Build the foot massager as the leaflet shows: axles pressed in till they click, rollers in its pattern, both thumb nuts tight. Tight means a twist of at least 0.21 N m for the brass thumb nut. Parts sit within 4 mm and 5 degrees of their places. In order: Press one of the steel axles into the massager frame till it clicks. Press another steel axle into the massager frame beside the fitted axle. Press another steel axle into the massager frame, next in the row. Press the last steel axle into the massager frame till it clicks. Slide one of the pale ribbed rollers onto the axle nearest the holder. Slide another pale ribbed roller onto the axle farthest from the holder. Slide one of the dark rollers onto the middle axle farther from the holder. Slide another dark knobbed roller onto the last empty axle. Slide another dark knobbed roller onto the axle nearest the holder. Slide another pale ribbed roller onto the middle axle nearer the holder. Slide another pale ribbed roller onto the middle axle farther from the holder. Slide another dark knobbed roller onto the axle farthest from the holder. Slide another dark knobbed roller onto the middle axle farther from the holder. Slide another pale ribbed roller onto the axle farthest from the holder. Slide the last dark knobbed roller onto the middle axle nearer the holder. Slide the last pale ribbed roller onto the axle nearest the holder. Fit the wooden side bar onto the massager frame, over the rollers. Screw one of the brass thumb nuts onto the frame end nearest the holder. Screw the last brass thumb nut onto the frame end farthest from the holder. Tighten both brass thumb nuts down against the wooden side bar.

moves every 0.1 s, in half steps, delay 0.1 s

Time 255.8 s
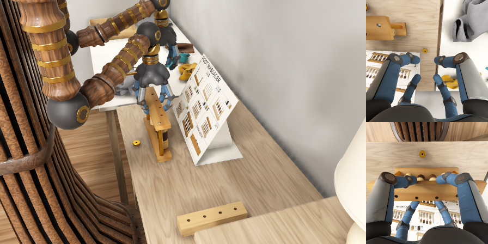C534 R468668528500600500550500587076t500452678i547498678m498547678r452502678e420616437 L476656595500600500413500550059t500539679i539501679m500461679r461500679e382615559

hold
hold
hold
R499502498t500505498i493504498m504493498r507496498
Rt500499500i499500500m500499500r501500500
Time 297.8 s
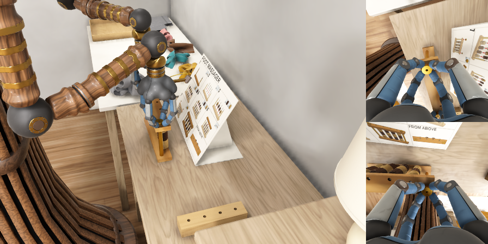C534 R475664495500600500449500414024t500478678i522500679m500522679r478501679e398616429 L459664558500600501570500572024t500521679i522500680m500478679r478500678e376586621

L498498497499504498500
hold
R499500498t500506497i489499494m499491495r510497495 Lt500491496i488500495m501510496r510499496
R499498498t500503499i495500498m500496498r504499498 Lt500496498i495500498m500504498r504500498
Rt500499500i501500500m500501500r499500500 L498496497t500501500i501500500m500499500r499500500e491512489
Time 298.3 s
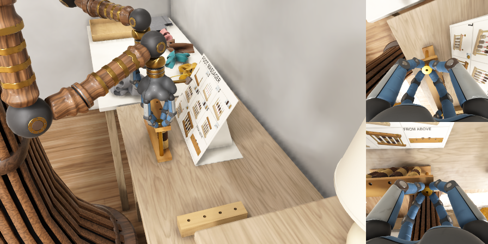C534 R475664495500600500445500416025t500478679i522500679m500522678r478500679e397616429 L459664558500600500573500568024t500521679i522500680m501478679r478500679e378584623

R499492498i501500500m500501500 L498492497t500501500e485518481
R499488498500498500500t500498500i502500500m500502500r499500500 L498488497500496500500t500501500i502500500m500498500r498500500e484520479
R499490498500468500500t500498500i502500500m500502500r498500500 L497490499500468500500t500501499i502500499m500498499e476530465
R498496497500430500500t500495500i505500500m500504500r495500500 L499496498500434500500t500504499i504500499m500495500r495500500
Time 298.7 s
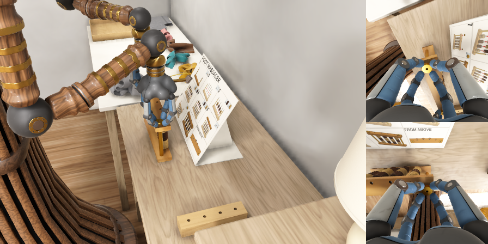C534 R475663496500600500446500416028t500477679i524500680m500524679r476501679e398616429 L458663558500600500573500569028t500524680i524500680m501477679r477500679e375587620

R498498497500412500500t500493500i508500500m500507500r492500500 L499498498502418499500t500508499i508500499m500492500r492500500
R498500497500408500500 L497498499503414501500t500507500
R499500498500406500500r496499500 L499500498501414502500i504500500
R499500498500406500500i501500499 L499500498501414502500
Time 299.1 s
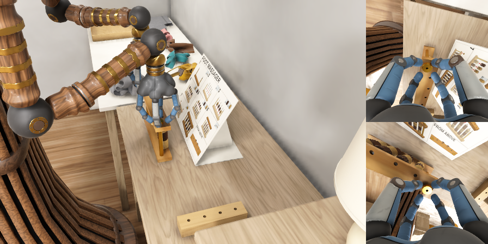C534 R475663495500600500504500400041t500470679i530500679m500530679r470501679e398616429 L458662558500600499524500597041t500531679i531501679m501470679r470500679e366598606

R499498498500408500500 L499500498503414501500
R499498498500408500500 L499498498503414501500e483530434
R499498498500408500500 L498498497503416501500
R499500498500408500500 L499500498502416499500
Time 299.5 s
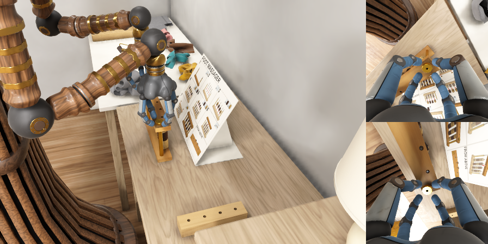C534 R475663496500600500569500428043t500469679i531500679m500531679r469500679e399616428 L458662558500600499458501591044t500532679i532501679m501468679r468500679e360606590

R498500497500408500500 L499500498502416499500
R498498497500408500500 L498498497501416502500e497518449
R499498498500408500500 L498498497501416502500
R500500500500408500500 L499498498501414502500
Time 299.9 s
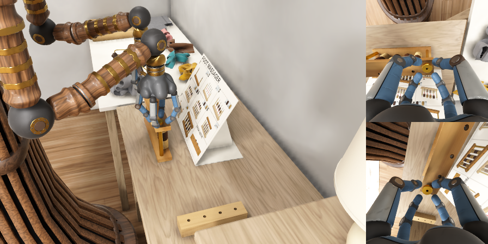C534 R475663495500600500600500491043t500469679i531500679m500531679r469500679e399616428 L458663558500600500412500547044t500532679i532501679m501468679r468500679e358610578

R497500499500408500500 L499498498500414500500
R499498498499408498500 L499500498502416499500e499506470
R499498498499408498500 L499500498502416499500
R497500499500408500500 L496498497500416500500
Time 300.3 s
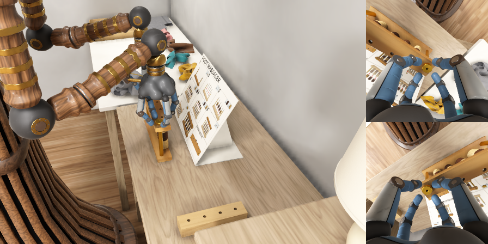C534 R475663495500600500581500559043t500469679i531500679m500531679r469500679e399616428 L459663558500600500402500482044t500532679i532501679m501468679r468500679e357612569

R499500498500408500500 L497498499500416500500
R499498498500408500500 L499498498500416500500e504504479
R497498499500408500500 L499498498500416500500
R497498499500408500500 L499498498500414500500
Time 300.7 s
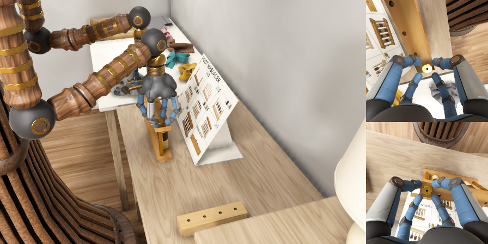C534 R475663495500600500514500599043t500469679i531500679m500531679r469500679e400616427 L458663558500600500439500421044t500532679i532501679m501468679r468500679e356614562

R497500499500408500500 L499498498500414500500
R499500498500408500500 L497500499500416500500
R499498498499408498500 L496500497500416500500e503502489
R497498499501408497500 L498498497500416500500
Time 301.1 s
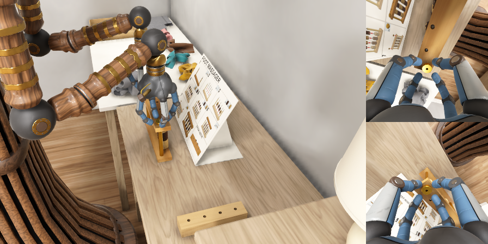C534 R475663495500600500446500584043t500469679i531500679m500531679r469500679e400616427 L458663558500600500501500400044t500532679i532501679m501468679r468500679e357614558

R497498499500408500500 L499498498500416500500
R498500497500408500500 L498500501500414500500
R499502498500408500500 L499502498500414500500
R499502498500408500500e508500493 L499502498500416500500
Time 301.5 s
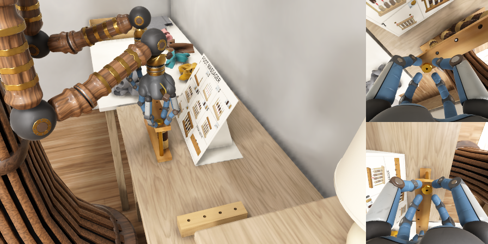C534 R475663495500600500407500536043t500469679i531500679m500531679r469500679e400616426 L458663558500600500555500417044t500532679i532501679m501468679r468500679e357614556

R499502498500408500500 L499502498502416499500
R497504499500408500500 L499502498502416499500e502500495
R499502498501434497500 L497502499500438500500
R497500499502472499500 L497500499500474500500
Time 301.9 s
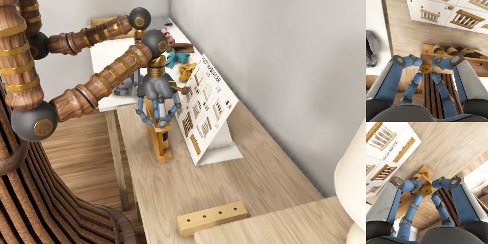C534 R475664495499600500406499466043t500469679i531500679m500531679r469500679e402616426 L459663558500600500595500468044t500532679i532501679m501468679r468500679e357615553

R497500499500494500500
L497498499500500500500
hold
R499498498
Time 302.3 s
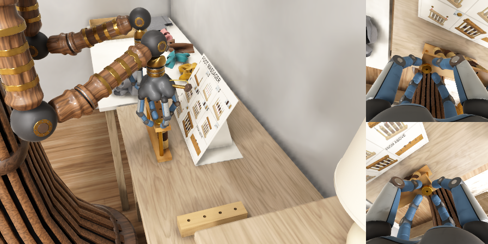C534 R475664495500600500411500454043t500469679i531500679m500531679r469500679e402616425 L458664558500600500598500480044t500532679i532501679m501468679r468500679e357615553

hold
Rt500503500i497500500m500497500r504500499 L499500498t500496500i496499500m499503500r503500500
R497502499t500505500i496500500m500495500r506500499 L499502498t500494500i494499500m499505500r505500500
Rt500505500i496500500m500495500r506500500 L499502498m500505500
R499502498t500505500i496500500m500495500r505500500 L497502499t500494500i494500500m500505500r505500500
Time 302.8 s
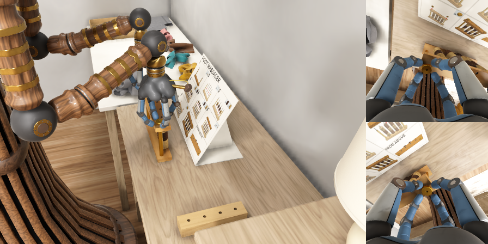C534 R475664495500600500411500454035t500473679i528500679m500528679r473500679e401616425 L459664558500600500598500480035t500527679i527500679m500472679r472500679e357615553

R499500498t500505500i496500500m500495500r505500500 Lt500495500i494500500m500505500r505500500
Rt500505500i496500500m500495500r505500500 Lt500494500i494500500m500505500r505500500
Rt500505500i495500500m500494500r505500500 Lt500499500i497500500m500506500r505500500
Rt500500499i495500500m500499499r500500499 Lt500500499i499500499m500506500r505500500
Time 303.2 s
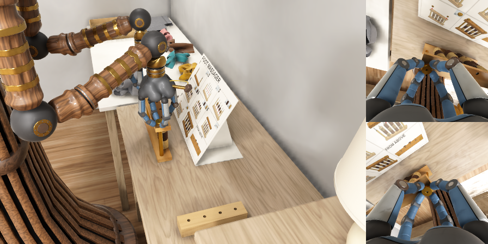C534 R475664495500600500411500454026t500477680i524500679m500523680r477500680e401616425 L458664558500600500598500480027t500523680i523500680m500476680r477500679e356615553

R497500499500510500500t500502499i499500500m500498499r502500499 L498498497500508500500t500496498i494500497m500504498r503500498
R497500499500544500500t500505498i496500498m500493497r507500497 L499500498500540500500t500492497i490500495m500507496r507500496
R499500498500576500500t500509496i492501495m499490495r511500495 L499500498500572500500t500491496i488500494m500508494r508499495
R499500498500590500500t500509496i490501495m499489495r511500495 L499498498500586500500t500492496i488502494m501510494r509499495
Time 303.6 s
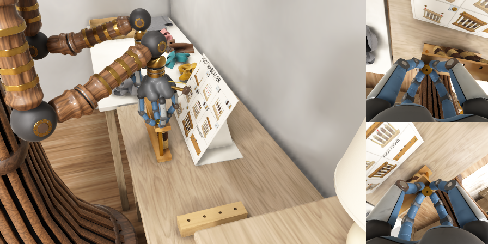C534 R475664495500600500401500484025t500478679i523499679m501522679r478500679e401616425 L458664558500600500588500452025t500521679i522499679m499477679r478501679e357615554

R499498498500592500500i490501494m499488494r512500494 L497498499500586500500t500491496i487502494m501512494r510499495
R496498497500594500500t500509495i489500494m499487493r513499494 L497498499500586500500t500491496i486502494m502513494r511499495e501498518
R496498497500594500500 L499498498500586500500
R497498499500592500500m499487494 L499498498500586500500r511499494
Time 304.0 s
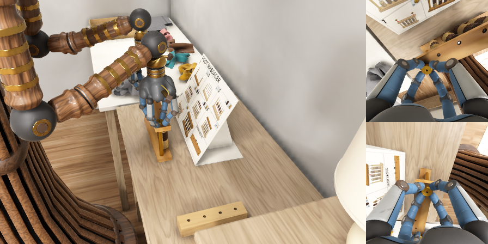C534 R475664495500600500411500546024t500478679i522500678m500522679r478500679e401616426 L459664558500600500546500411024t500521679i522499679m499477679r478500679e356614556

R499498498500592500500 L497498499500586500500i487503493m502513493r512499494
R499498498500592500500 L497498499500586500500
R497498499500592500500 L499498498500586500500e502498520
R497498499500592500500 L499498498500586500500
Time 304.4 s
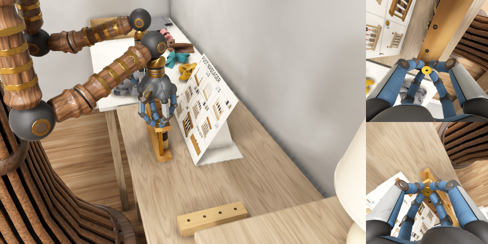C534 R475665495500600500462500593024t500478679i522500678m500522679r478500679e400616426 L458664558500600500482500402024t500521679i522499679m499478679r478500679e356614559

R499498498500592500500 L499498498500586500500
R499498498501592502500 L499498498500586500500
R497498499501594502500 L499498498500586500500e502496524
R497498499500594500500 L499498498500586500500
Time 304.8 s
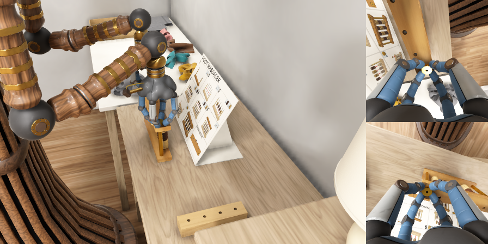C534 R475665495500600500533500595024t500478679i522500678m500522679r478500679e400616427 L458664558500600500425500434024t500521679i522499679m499478679r478500679e356613563

R497498499500592500500 L499498498500586500500
R497498499502592499500 L499498498499584498500e502494529
R499498498502592499500 L499498498499584498500
R499498498500592500500 L499498498500586500500
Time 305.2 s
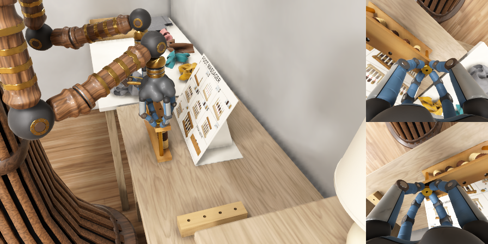C534 R475665495501600500587500550024t500478679i522500678m500522679r478500679e399616427 L458664558500600500400500494024t500521679i522499679m499478679r478500679e356612570

R499498498501592502500 L499498498500586500500e508492539
R499498498501592502500 L498498497500586500500
R499498498500592500500 L498498497500586500500
R499498498502592499500 L498498497499586498500e510482554
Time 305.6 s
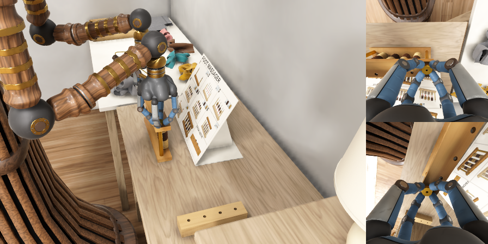C534 R475665495500600500598500481024t500478679i522500678m500522679r478500679e399616428 L458665558499600500418499557024t500521679i522500679m499478679r478500679e358610578

R497498499502592499500 L498498497499586498500
R499498498500594500500 L498498497500586500500i487502494m503512494e517474564
R499498498500594500500 L498498497500586500500
R499498498502592499500 L498500497499586498500
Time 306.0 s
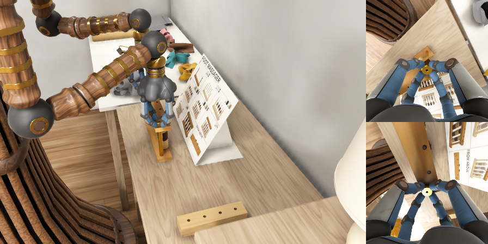C534 R475665495500600499554500416024t500478679i522500678m500522679r478500679e398616428 L458665558500600501479499598024t500521679i522500679m500478679r478500679e362604595

R499496498502592499500 L498500497497584499500e528462574
R499498498500592500500 L498498497498584501500
R499498498500592500500 L498498497500586500500
R499496498502592499500 L498500497499586498500
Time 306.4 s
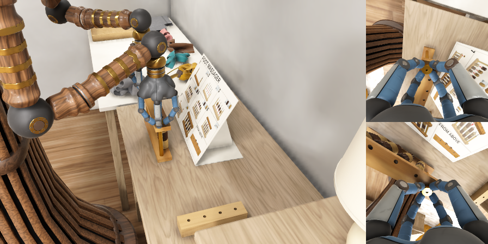C534 R475665495500600499495499400024t500478679i522500678m500522679r478500679e398616429 L459665558500600501536500593024t500521679i522500680m501478679r479500679e367597607

R499498498502588499500 L496498497497582499500
R499498498500556500500 L497498499498552501500m501511494r511500494
R499496498500520500500
hold
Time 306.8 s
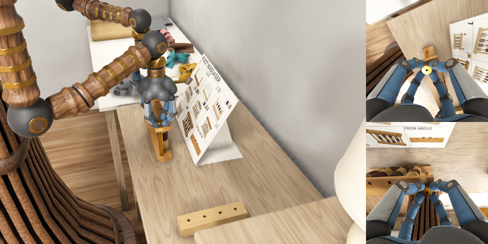C534 R475665495500600500446500416024t500478679i522500678m500522679r478500679e397616429 L458665558500600500576500565024t500521679i522500680m501478679r479500678e375588619

Rt500506497i493500497m500490495r510499495 L498498497499500498500t500493496i490501495m501508496r508500496
hold
hold
hold
hold
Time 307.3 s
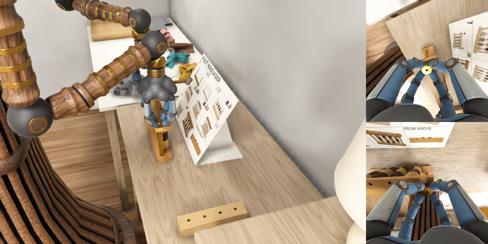C534 R475665495500600500445500416024t500478679i523500679m500522679r478500679e397616429 L458665558500600500576500565024t500522679i522500680m501478679r478500678e375587620

Rt500504499i496500498m500494498r505500498 Lt500496498i494501497m500504498r504500498e499506494
R499494498t500501500i499500500m500499500r501500500 L499496498t500499500i499500500m500501500r501500500e492512486
R498490497t500499500i501500500m500501500r499500500 L499490498t500501500i501500500m500499500r499500500e489516481
R496488497500494500500t500498499i502500499m500501499r499500499 L499488498500494500500t500502500i501500500m500499500r499500500e487518477
R496490497500460500500t500498499i502500499m500502499r498500499 L496490497500462500500t500502499i502500499m500498499r498500499
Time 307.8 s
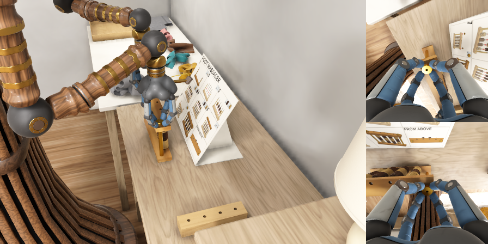C534 R475663495500600500446500416027t500477680i524500679m500524680r477500680e398616429 L459664558500600500575500566027t500523680i524500680m501476679r477500679e372591616

R499496498500424500500t500497500i503500500m500504500r496500500 L498496497500430500500t500503500i503500500m500498500r497500500
R499500498500410500500t500492500i508500501m500509500r491500500 L498500497503416501500t500508500i508500500m500492500r492500500
R498500497500408500500i506500501m500507500 L499500498503414501500
R500498496500408500500 L499498498501414502500i505500499m500495500
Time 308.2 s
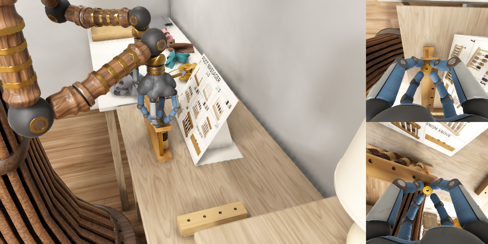C534 R475663496500600500499500400039t500471679i529500679m500529679r472500679e398616429 L458663558500600500532500595038t500529679i529500680m500472679r472500679e364600601

R499498498500408500500 L499498498501414502500
R499500498500408500500 L498500497503414501500
R499500498500408500500 L498500497503416501500r499500500e486524439
R499498498500408500500 L499498498502416499500
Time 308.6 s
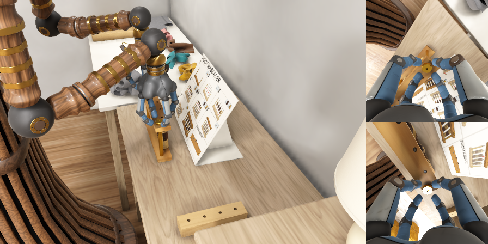C534 R475663496500600500558500419044t500468679i531500679m500532679r468500679e399616429 L458663558500600499474501597044t500532679i532500679m500468679r469500679e360606589

R499498498500408500500 L499498498502414499500
R498500497500408500500 L499498498501414502500
R498498497500408500500 L498498497501416502500e500514456
R499498498500408500500 L498500497500416500500
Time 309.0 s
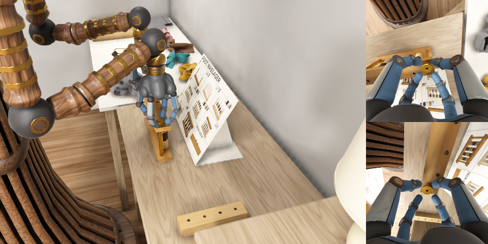C534 R475663495500600500597500477044t500468679i531500679m500532679r468500679e399616428 L458663558500600500420500560044t500532679i532500679m500468679r468500679e357610576

R500500500500408500500 L499500498500414500500
R497500499500408500500 L499498498501414502500
R497498499500408500500 L499498498501414502500e502508471
R499498498500408500500 L497498499502414499500
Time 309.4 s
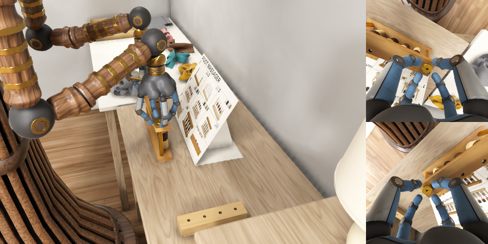C534 R475663495500600500584500554044t500468679i531500679m500532679r468500679e399616428 L459663558500600500401500490044t500532679i532500679m500468679r468500679e357613567

R499498498500408500500 L497498499502416499500
R497498499500408500500 L499498498500416500500
R499500498500408500500 L499500498500414500500
R499500498500408500500 L498500497500414500500e503502485
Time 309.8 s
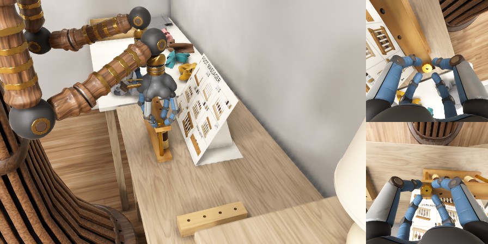C534 R475663495500600500528500596044t500468679i531500679m500532679r468500679e400616428 L458663558500600500428500431044t500532679i532500679m500468679r468500679e357614561

R497498499500408500500 L499498498500414500500
R497498499499408498500 L497498499500414500500
R499500498501408497500 L497498499500414500500
R499500498500408500500 L497498499500416500500
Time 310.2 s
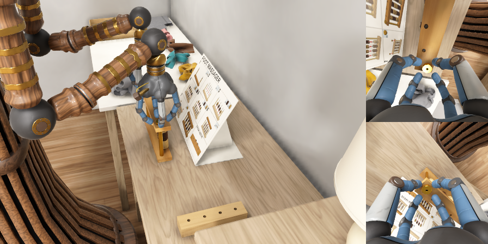C534 R475663495500600500467500594044t500468679i531500679m500532679r468500679e400616427 L458663558500600500479500402044t500532679i532500679m500468679r468500679e357614559

R499498498500408500500 L499498498500416500500
R497498499500408500500 L499500498500414500500e502502492
R497500499500408500500 L499500498502414499500
R499502498500408500500e507500492 L499500498502416499500
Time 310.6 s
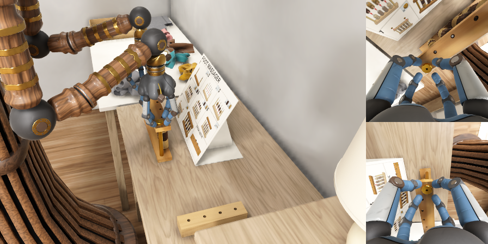C534 R475663495500600500409500541044t500468679i531500679m500532679r468500679e401616427 L458663558500600500551500414044t500532679i532500679m500468679r468500679e357614555

R499504498500408500500 L499502498500414500500
R497504499502408499500 L497504499500414500500
R499502498502410499500 L497504499500418500500
R499502498499440498500 L499500498500444500500
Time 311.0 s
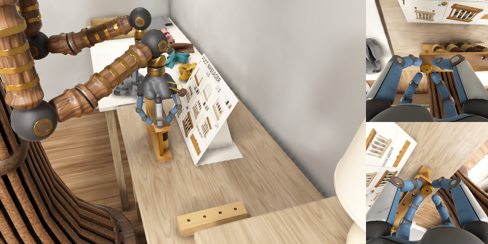C534 R475664495500600500402500480044t500468679i531500679m500532679r468500679e401616426 L459664558500600500590500456044t500532679i532500679m500468679r468500679e357615553

R497500499499478498500 L499498498
hold
hold
R499502498t500501500i498500500m500497500r502500500 L497502499t500497500i498500500m500502500r501500500
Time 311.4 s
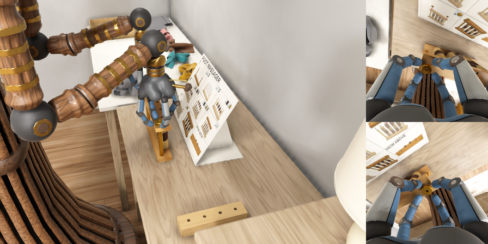C534 R475664495500600500411500454044t500468679i531500679m500532679r468500679e401616425 L459664558500600500598500479044t500532679i532500679m500468679r468500679e357615552

R499504498t500505500i494500500m500494500r505500500 L497504499t500494500i495500500m500505500r505500500
hold
Rt500505500i494500500m500494500r505500500 Lt500494500i495500500m500505500r505500500
Rt500505500i494500499m500494499r505500500 Lt500494500i495500500m500505500r505500500
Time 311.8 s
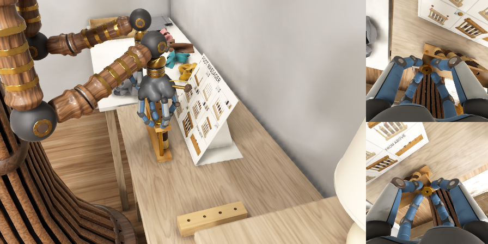C534 R475664495500600500411500454035t500473679i526500679m500527679r472500679e401616425 L458665558500600500598500479034t500526679i528500679m500473679r472500679e357615552

Rt500505500i494500499m500494499r505500500 Lt500494500i495500500m500505500r505500500
Rt500505500i499500500m500494500r506500500 Li495500500m500505500r505500500
R499500498500506500500t500501500m500499500r506500500 L497498499500506500500t500499499i494500500m500501500r505500500
R497500499500540500500t500501499i497500499m500497499r502500499 L497500499500538500500t500496498i497500499m499503498r502500499
